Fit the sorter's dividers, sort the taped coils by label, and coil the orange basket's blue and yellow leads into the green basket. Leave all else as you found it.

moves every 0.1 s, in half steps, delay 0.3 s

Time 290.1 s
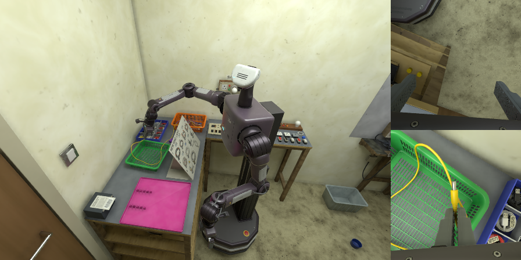C536 R406721522468595498467491594004e490636560 L518747357500600500520500402110e591707406

R584538481483562482500
R579534463485558485500
R560530445486554487500e495516493
R537528430487550485500
R514522421489546485500
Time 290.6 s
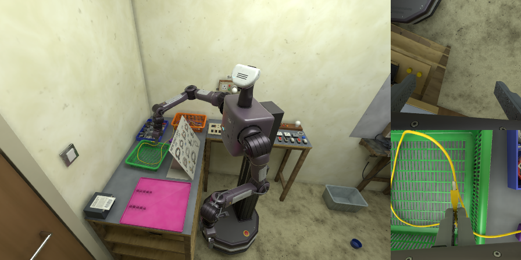C536 R429734517486599494530510595004e494643564 L518747357500600500520500402110e591707406

R500520420492546488500
R492518421494544489500
R489518424496542489500
R482514429499542494500
R472512437501544496500
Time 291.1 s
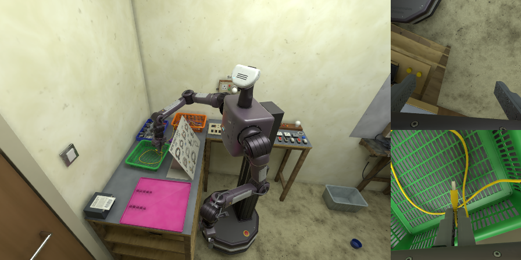C536 R431740498495599489566511574004e487649552 L518747357500600500520500402110e591708406

R452508457500544502500
R437508481498544510500
R433506507499544514500
R437506528501544513500
R450512545502544509500
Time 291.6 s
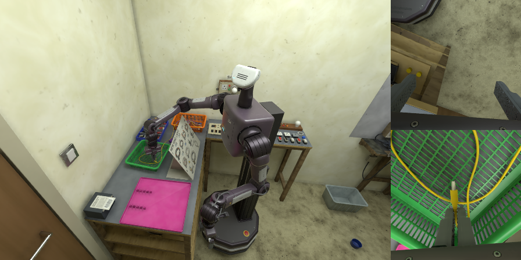C536 R419744484491599491591511540004e480653535 L518747356500600500520500402110e591708406

R465518550504540503500
R481520543504532499500
R496520528504522499500
R503512515502512500500
R505502505500504500500
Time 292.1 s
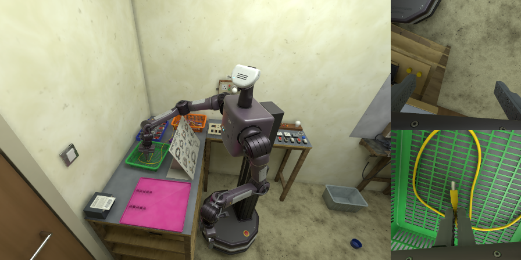C536 R407748494484599499599516503004e480656528 L518747357500600500520500402110e591708406

hold
hold
R502498498500500500512
hold
hold
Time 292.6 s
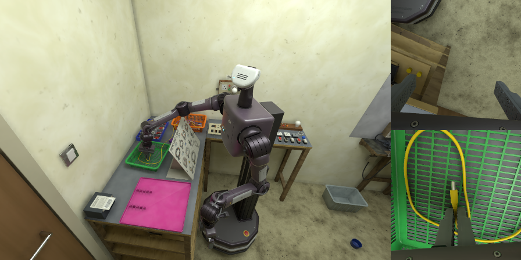C536 R407750496485599500599515498004e480657528 L518747357500600500520500402110e591708406

hold
hold
hold
R504494501
R502482500
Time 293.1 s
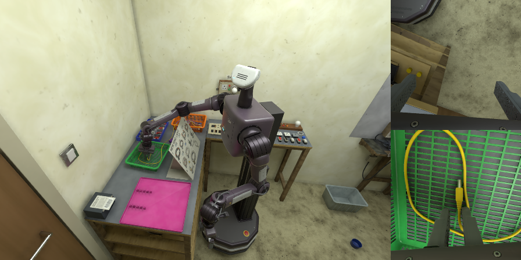C536 R407750496485599501599515498016e480657528 L518747357500600500520500402110e591708406

R502466500
R502440500
R503418505500500502500
R500418518496496509500e509462557
R504428540492494517500
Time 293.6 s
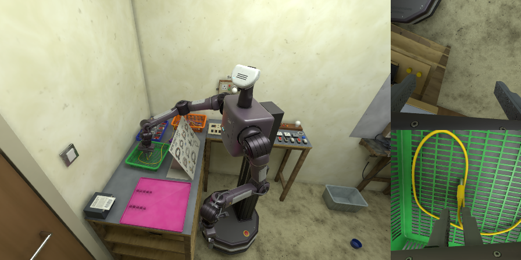C536 R407740496484599500599516498016e479653531 L518747356500600500520500402110e591708406

R516444569492498517500
R529460594496504511494
R539472606497510505500
R543480609495514503500
R544488611496518499500
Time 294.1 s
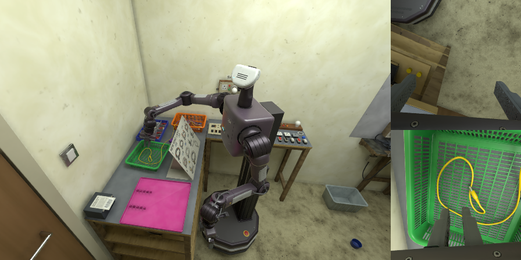C536 R410725510473596496596527498016e488646555 L518747357500600500520500402110e591708406

R546494612495524497500
R544494611495530495500
R546496614495534493500
R551494611493536494500
R559496608493540494500
